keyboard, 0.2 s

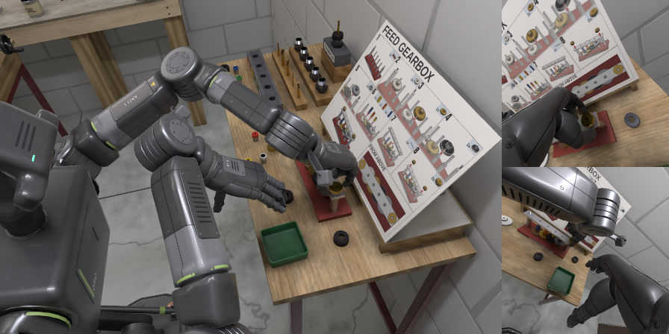R -64 572 422, 0 100 0, 99 0 14, 96, tips 15 -12 123, 21 106 124, 4 106 125, -13 107 122, -28 104 102. L 123 672 525, -1 100 0, -93 -1 -37, 22, tips 14 -21 124, 15 -73 125, 6 -44 70, -10 -41 60, -22 -39 54. Base. Camera 782, -8 74 66, 99 10 0

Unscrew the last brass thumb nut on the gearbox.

R> w1 L> e21 x1 index 0 1 1 middle 0 0 1 ring 0 1 3 little 0 -1 1
